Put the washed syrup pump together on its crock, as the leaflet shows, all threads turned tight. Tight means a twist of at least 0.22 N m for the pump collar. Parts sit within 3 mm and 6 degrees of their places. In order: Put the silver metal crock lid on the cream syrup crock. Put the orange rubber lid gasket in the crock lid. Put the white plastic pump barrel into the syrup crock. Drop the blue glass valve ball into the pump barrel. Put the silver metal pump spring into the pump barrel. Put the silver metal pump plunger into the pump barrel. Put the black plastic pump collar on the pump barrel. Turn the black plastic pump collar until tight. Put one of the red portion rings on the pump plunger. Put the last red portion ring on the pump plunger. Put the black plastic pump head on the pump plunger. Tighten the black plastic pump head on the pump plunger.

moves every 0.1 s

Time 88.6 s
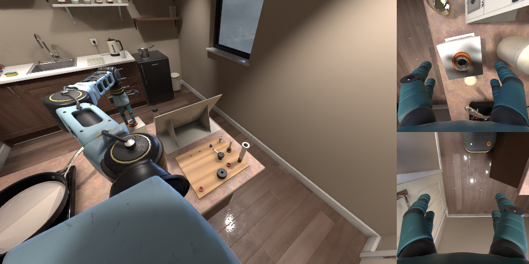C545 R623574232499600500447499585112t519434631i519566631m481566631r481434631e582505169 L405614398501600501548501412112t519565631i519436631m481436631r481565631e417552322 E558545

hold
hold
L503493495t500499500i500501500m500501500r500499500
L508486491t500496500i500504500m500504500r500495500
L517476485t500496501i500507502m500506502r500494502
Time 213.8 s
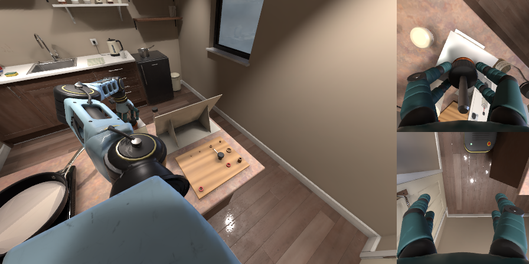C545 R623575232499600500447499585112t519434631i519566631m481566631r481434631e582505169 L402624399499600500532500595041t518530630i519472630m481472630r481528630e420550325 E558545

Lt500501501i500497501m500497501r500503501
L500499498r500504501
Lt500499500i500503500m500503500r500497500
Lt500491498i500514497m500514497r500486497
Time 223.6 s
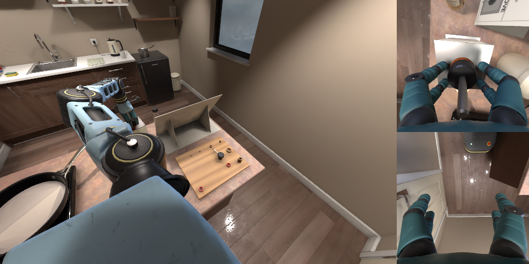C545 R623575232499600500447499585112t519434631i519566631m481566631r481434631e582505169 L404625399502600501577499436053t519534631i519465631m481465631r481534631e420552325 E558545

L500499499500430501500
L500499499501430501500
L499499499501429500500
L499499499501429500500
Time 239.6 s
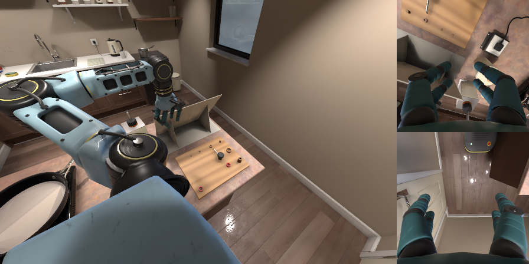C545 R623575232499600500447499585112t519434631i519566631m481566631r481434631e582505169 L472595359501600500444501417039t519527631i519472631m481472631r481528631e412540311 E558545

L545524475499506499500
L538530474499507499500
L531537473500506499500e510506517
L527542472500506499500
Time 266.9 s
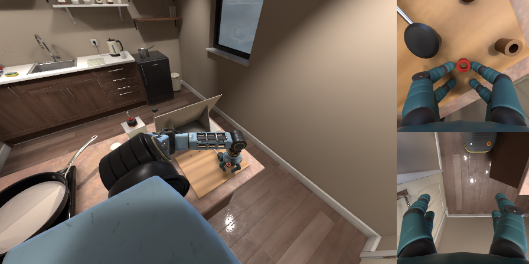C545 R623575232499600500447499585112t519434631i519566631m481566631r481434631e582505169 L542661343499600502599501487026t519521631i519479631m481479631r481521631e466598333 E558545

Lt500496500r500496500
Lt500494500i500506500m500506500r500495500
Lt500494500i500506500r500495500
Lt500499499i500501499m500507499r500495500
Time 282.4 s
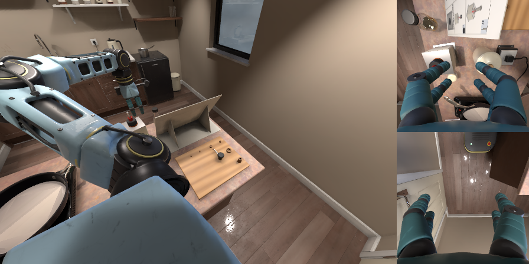C545 R623575232499600500447499585112t519434631i519566631m481566631r481434631e582506169 L430593381500600502552502415044t519530631i519470631m481470631r481530631e413530306 E558545

L549488469
L550489469499500499500
L551493471
L552498473
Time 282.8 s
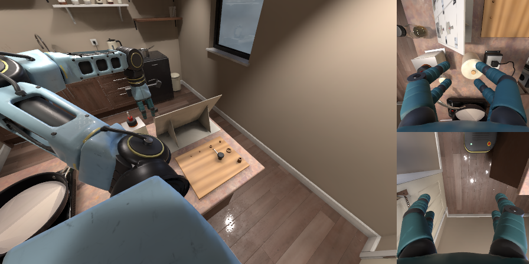C545 R623575233499600500447499585112t519434631i519566631m481566631r481434631e582506169 L446590372500600502553502415044t519530631i519470631m481470631r481530631e413526302 E558545

L552503475
L553506475
L553507475
L553507474
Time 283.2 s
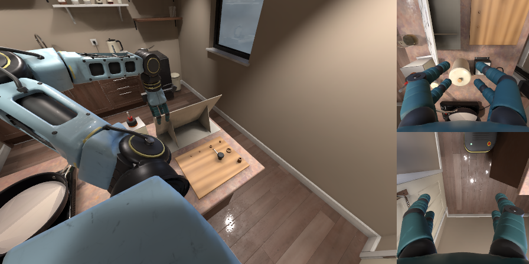C545 R623575232499600500447499585112t519434631i519566631m481566631r481434631e582506169 L462592365500600502553502415044t519530631i519470631m481470631r481530631e414525304 E558545

L553508476
L552510480
L552515485
L551520490
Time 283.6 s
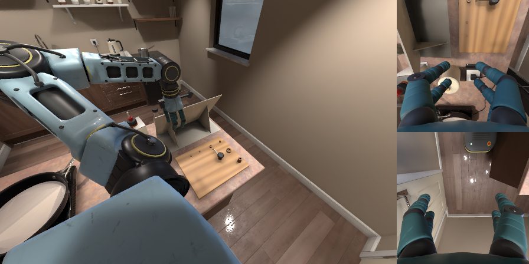C545 R623575232499600500447499585112t519434631i519566631m481566631r481434631e582506169 L479595359499600502553502415044t519530631i519470631m481470631r481530631e417525311 E558545

L550525494
L549528497
L549529498
L549530498
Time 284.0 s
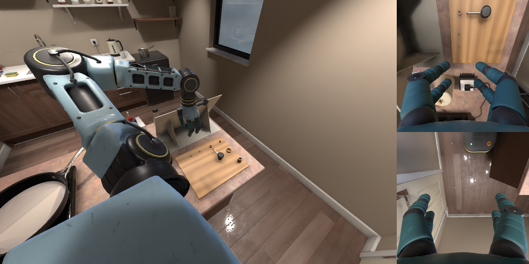C545 R623575232499600500447499585112t519434631i519566631m481566631r481434631e582506169 L494604358499600501553501415044t519530631i519470631m481470631r481530631e424530324 E558545

L549530497
L548531497
L547531498
L547531498
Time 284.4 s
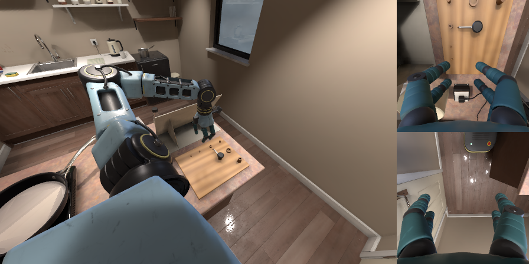C545 R623575232499600500447499585112t519434631i519566631m481566631r481434631e582506169 L509614358500600501552501415044t519530631i519470631m481470631r481530631e434542337 E558545

L547532498
L545533498
L542536500
L537540500
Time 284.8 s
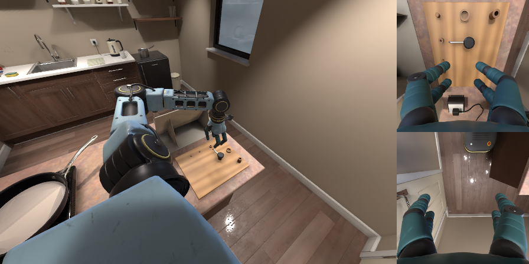C545 R623575232499600500447499585112t519434631i519566631m481566631r481434631e582506169 L523625357500600501553501415044t519530631i519470631m481470631r481530631e446559344 E558545

L533545501
L529547500
L522546500
L515543499
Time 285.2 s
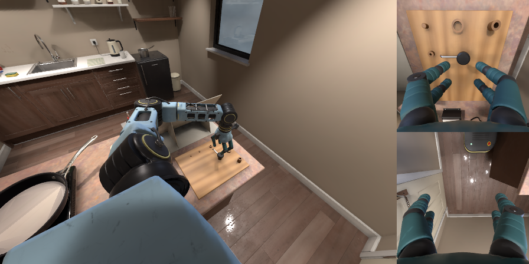C545 R623575232499600500447499585112t519434631i519566631m481566631r481434631e582505169 L532638358500600501553501415044t519530631i519470631m481470631r481530631e455571345 E558545

L508534499
L502526499
L500515500
hold
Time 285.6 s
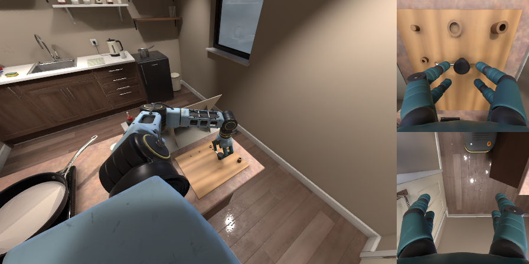C545 R623575232499600500447499585112t519434631i519566631m481566631r481434631e582505169 L534647358500600501553501415044t519530631i519470631m481470631r481530631e458576344 E558545

hold
hold
hold
L499506499
L499512500t500499500i500502500m500501500r500499500
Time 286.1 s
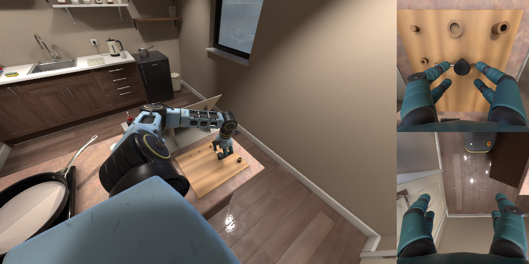C545 R623575232499600500447499585112t519434631i519566631m481566631r481434631e582506169 L534648358500600502553501415044t519530631i519470631m481470631r481530631e458577344 E558545

L499517500i500501500
L500519500m500500501
L500516499t500496499i500506499m500505499r500494499
L499513499t500499500i500501500m500500501r500499500
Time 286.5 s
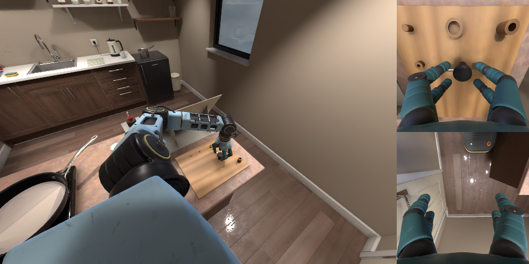C545 R623575232499600500447499585112t519434631i519566631m481566631r481434631e582505169 L534654359500600501553501415041t519529631i519471631m481471631r481529631e460579343 E558545

Lt500496499i500506499m500505499r500495499
Lt500501500i500499500m500500501r500501500
L499501499
Lr500502501
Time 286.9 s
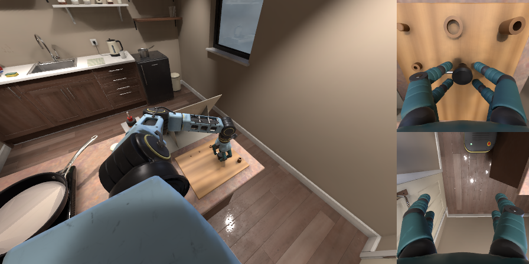C545 R623575232499600500447499585112t519434631i519566631m481566631r481434631e582505169 L534656358500600501553501415038t519528631i519473631m481473631r481527630e460580343 E558545

Lm500499500
hold
Lt500496500i500504500m500506499r500495500
Lm500506500
Lt500496501r500495500
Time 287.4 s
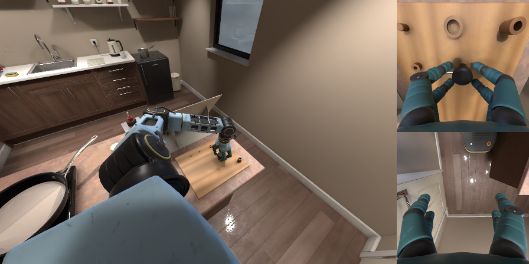C545 R623575232499600500447499585112t519434631i519566631m481566631r481434631e582506169 L534656358500600501553501415033t519525631i519476631m481477631r481524631e460580343 E558545

Lt500496500i500504500m500505500r500495500
Lt500496500i500504500m500505500r500495500
Lt500495500i500504501m500505500r500495500
Lt500495500i500504500m500505500r500495500
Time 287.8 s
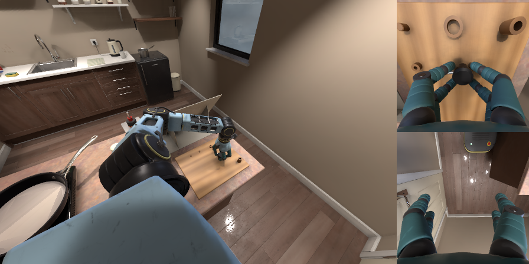C545 R623575232499600500447499585112t519434631i519566631m481566631r481434631e582506169 L534656358500600502553501415024t519520631i519480631m481482631r481519631e460580343 E558545

Lt500496500i500504500m500505500r500495500
Lt500495500i500505500m500503500r500495500
Lt500500501i500505500m500500499r500500499
Lt500499500i500501500m500503499r500498499
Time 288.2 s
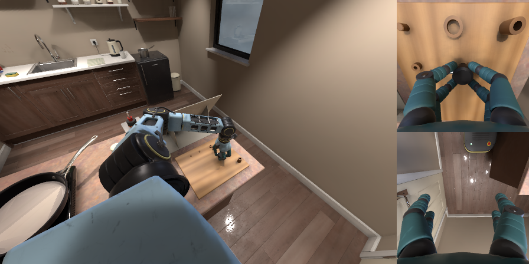C545 R623575232499600500447499585112t519434631i519566631m481566631r481434631e582506169 L534656358500600502553501415018t519517632i519483631m481482631r481518631e460580343 E558545

Lt500496498i500506498m500510497r500492497
Lt500492496i500510495m500514495r500486495
Li500511496
Lr500488496
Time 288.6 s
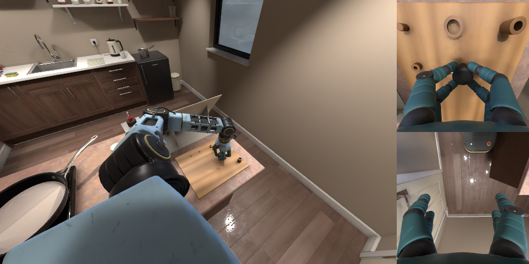C545 R623575232499600500447499585112t519434631i519566631m481566631r481434631e582505169 L534656358500600501553501415015t519515630i519484630m481485631r481516631e460580343 E558545

hold
hold
L499497499t500494499
L499495499
L499491499
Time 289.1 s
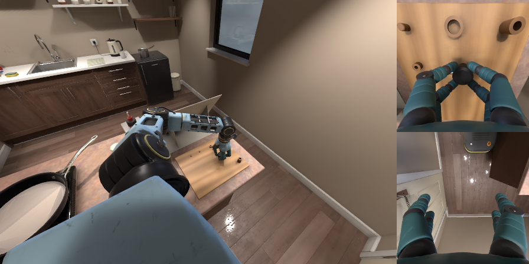C545 R623575232499600500447499585112t519434631i519566631m481566631r481434631e582506169 L534655358500600502553501415015t519515631i519484631m481485631r481516631e460579343 E558545

L499488499e500493503
L499485499
L499483499
L499480499
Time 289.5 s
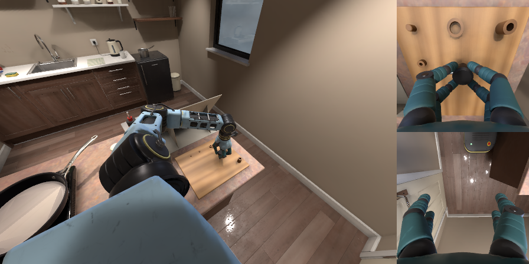C545 R623575232499600500447499585112t519434631i519566631m481566631r481434631e582505169 L534651359501600502553501415015t519515631i519484631m481485631r481516631e459577344 E558545

L500479499
L500484499
L500490499
hold
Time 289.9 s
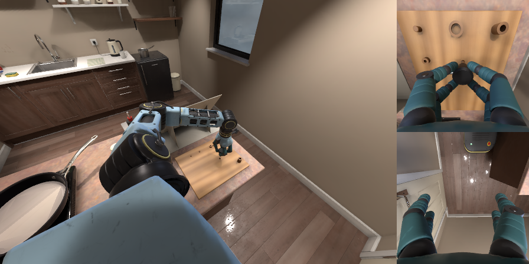C545 R623575232499600500447499585112t519434631i519566631m481566631r481434631e582505169 L534646359501600502553501415015t519515631i519484631m481485631r481516631e458575344 E558545

hold
hold
hold
L499492499
L498483498
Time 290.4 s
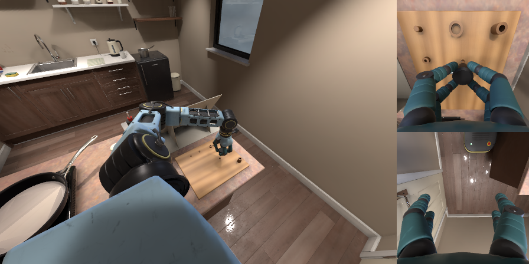C545 R623575232499600500447499585112t519434631i519566631m481566631r481434631e582505169 L534646358500600502553501415015t519515631i519484631m481485631r481516631e458575344 E558545

L495470497500499500500
L492460496500498500500
L487453495500497500500t499494498i500511496r500488496
L484451493500497500500t499493497i500513495m500513495r500486495
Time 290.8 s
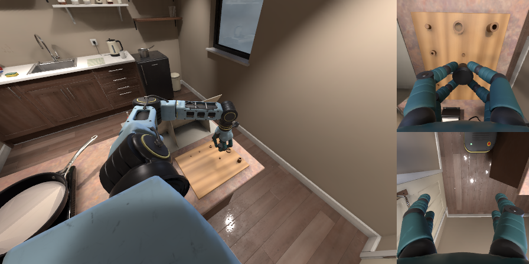C545 R623575232499600500447499585112t519434631i519566631m481566631r481434631e582505169 L531633358501600502554501416015t519515631i519484631m481485631r481515631e455570345 E558545

L481452492499496501500t499491496i501514494m501515494r501485494
L478453491499496501500i501515494m501516494r501484494
L475455491499496501500
L471457492
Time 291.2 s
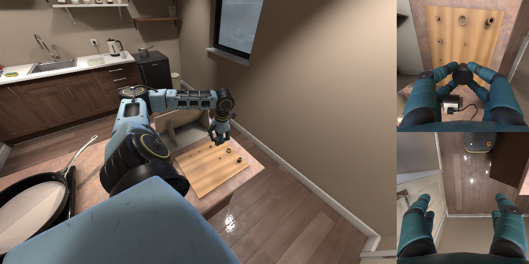C545 R623575232499600500447499585112t519434631i519566631m481566631r481434631e582506169 L524618355501600502558501418014t519515630i519485630m481485631r481515631e448561345 E558545

L466460494
L462464496
L459466498
L458467498
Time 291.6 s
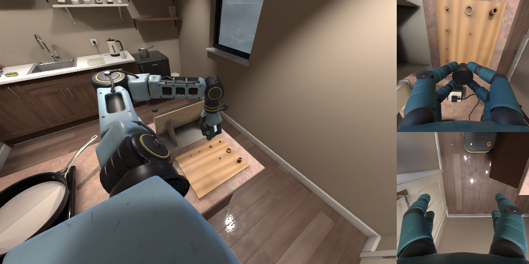C545 R623575232499600500447499585112t519434631i519566631m481566631r481434631e582506169 L513607355500600502558501419014t519514630i519485630m481485631r481515631e438547340 E558545

L457468497
L457468496e469464465
L456468497
L455469498
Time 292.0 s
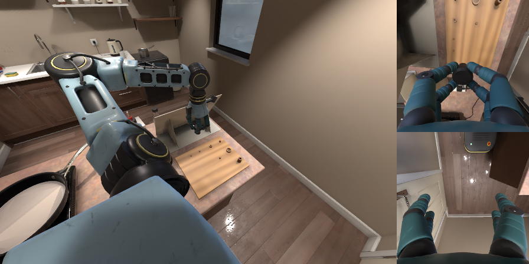C545 R623574232499600500447499585112t519434631i519566631m481566631r481434631e582505169 L500596355500600502558501419014t519514630i519485630m481485631r481515631e428533329 E558545

L455470499
L455472500
L454477504
L452482509500499500500
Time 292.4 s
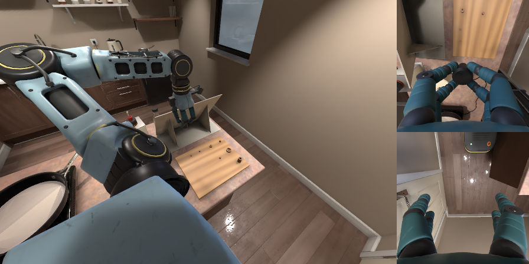C545 R623574232499600500447499585112t519434631i519566631m481566631r481434631e582505169 L486588356500600501558501419014t519514630i519485630m481485631r481515631e420527317 E558545

L451487514
L449490517
L449492518
L450492518
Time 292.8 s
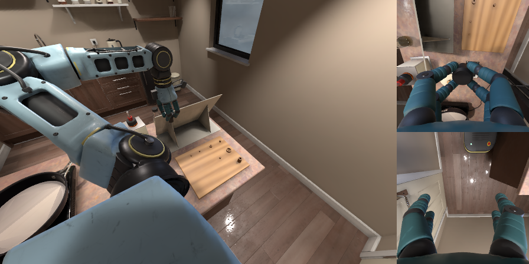C545 R623574232499600500447499585112t519434631i519566631m481566631r481434631e582506169 L472585361501600501559501419014t519514630i519485630m481485631r481515631e415526307 E558545

L450493518
L449493518
L449494517500500501500
L451495517
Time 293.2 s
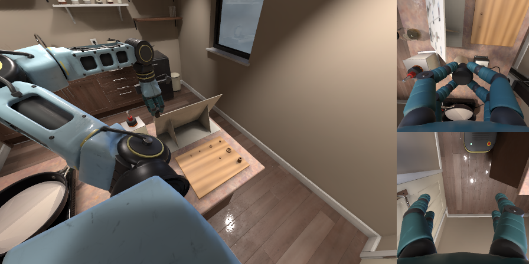C545 R623574232499600500447499585112t519434631i519566631m481566631r481434631e582506169 L454583368501600501559500419014t519514630i519485630m481485631r481515631e413526302 E558545

L452497519
L453500520
L453503521
L453505521
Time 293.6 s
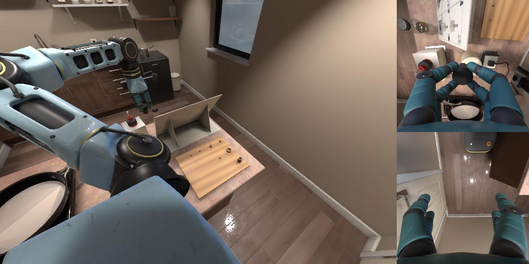C545 R623574232499600500447499585112t519434631i519566631m481566631r481434631e582506169 L440584375501600501559500419014t519514630i519485630m481485631r481514631e412527302 E558545

L453506522
L453507522
L453507523
L452507523
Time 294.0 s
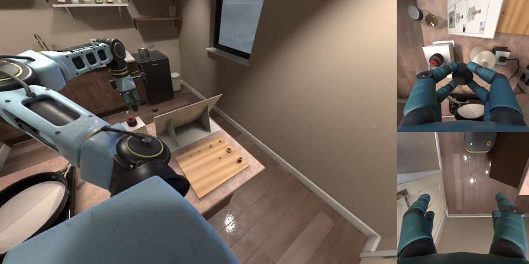C545 R623574232499600500447499585112t519434631i519566631m481566631r481434631e582506169 L425586382501600500559500419014t519514630i519485630m481485631r481514631e413529305 E558545

L454508525
L457511527
L462515530
L466518530
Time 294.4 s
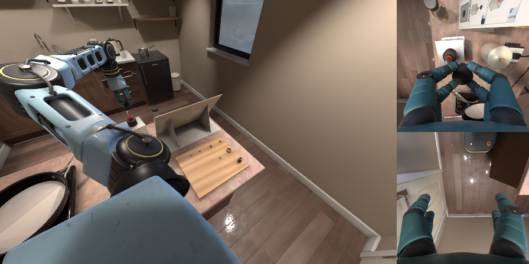C545 R623574232499600500447499585112t519434631i519566631m481566631r481434631e582506169 L412590392502600500559499419013t519514630i519485630m481485631r481514631e415534314 E558545

L473520526
L480521520
L488519512
L493516505
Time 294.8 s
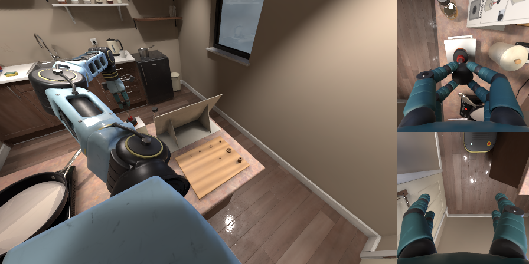C545 R623574232499600500447499585112t519434631i519566631m481566631r481434631e582506168 L406596398501600501559500419013t519514630i519485630m481485631r481514631e419539322 E558545

L497510501
Lt499494498i501512495m501513495r501487495
Lt499496499i501510496m501511496r501490496
Li501510496m501511496r501490496
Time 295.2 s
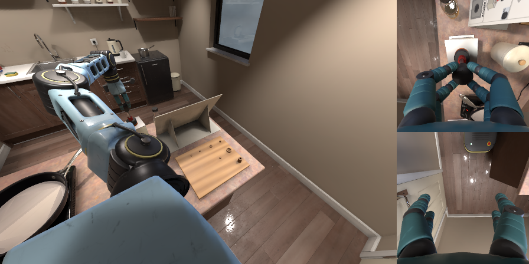C545 R623574232499600500447499585112t519434631i519566631m481566631r481434631e582506169 L405598398500600501559501419014t519515630i519485630m481485631r481515631e420540323 E558545

L500500499i501510496m501511496r501490496
Li501510496m501511496r501489496
hold
L498500499500499500500
L496502499
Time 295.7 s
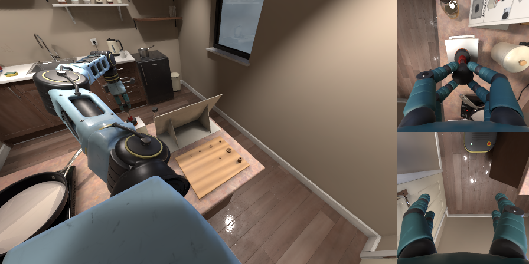C545 R623574232499600500447499585112t519434631i519566631m481566631r481434631e582506169 L405599399500600501559501419014t519515630i519485630m481485631r481515631e420540323 E558545

hold
L497501499500499500500
hold
hold
hold
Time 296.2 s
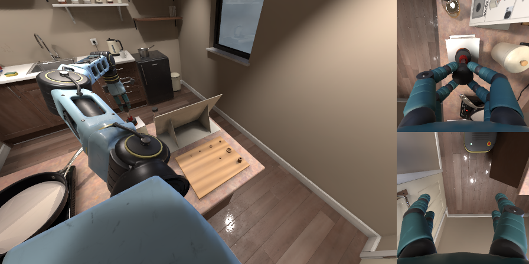C545 R623574232499600500447499585112t519434631i519566631m481566631r481434631e582506169 L404599399500600501560501420014t519515630i519485630m481485631r481515631e420541324 E558545

L500499498
L500500498
L500501498
L500503498
L500504498
L500504498
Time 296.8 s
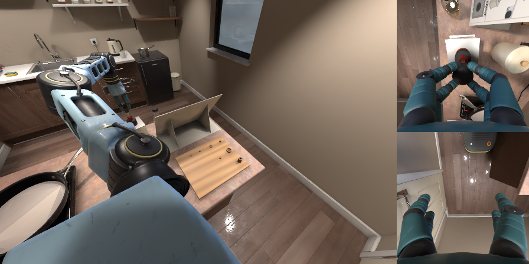C545 R623574232499600500447499585112t519434631i519566631m481566631r481434631e582506169 L404600399500600501560501420014t519515630i519485630m481485631r481515631e420541324 E558545

L500503499
L500503499
L500504498
L500505498
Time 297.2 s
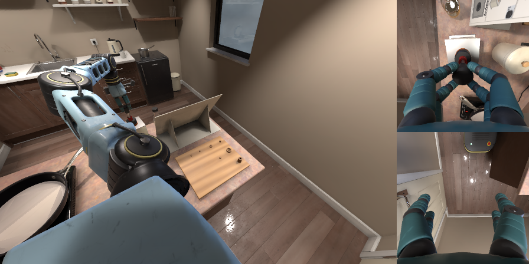C545 R623574232499600500447499585112t519434631i519566631m481566631r481434631e582506169 L404601399500600501560501420014t519515630i519485630m481485631r481515631e420541324 E558545

L499499499t500493498i501511496m501512496r501488495
Lt500492497i501512495m501514495r501486494
Li501512495m501514495r501486494
L500498498i501513495m501514495r501486494
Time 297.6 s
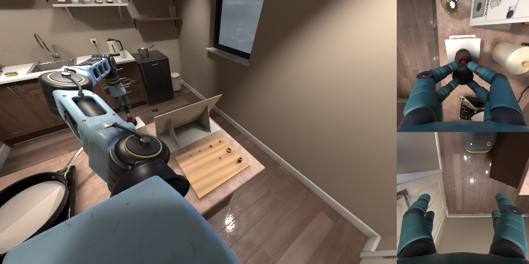C545 R623574232499600500447499585112t519434631i519566631m481566631r481434631e582506169 L404602399500600501560500420014t519515630i519485630m481486631r481515631e420541324 E558545

Li501513495m501513494r501486494
hold
Lt499494498i501512496m501513495r501487495
Lt499495498i501509496m501510496r501489496
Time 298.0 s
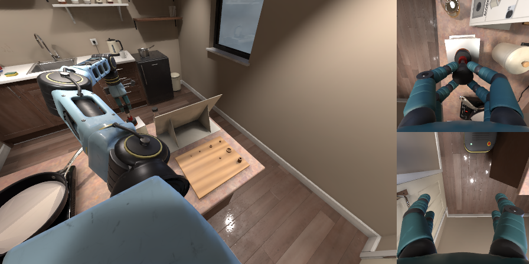C545 R623574232499600500447499585112t519434631i519566631m481566631r481434631e582506169 L405601399500600501560501420014t519515630i519485630m481486631r481515631e420541324 E558545

Lt499494498i501511496m501511496r501488495
L499500499t499491496i501516493m501516493r501483492
L499502498i501516493m501517493r501483492
L500503498i501516493m501517493r501483492
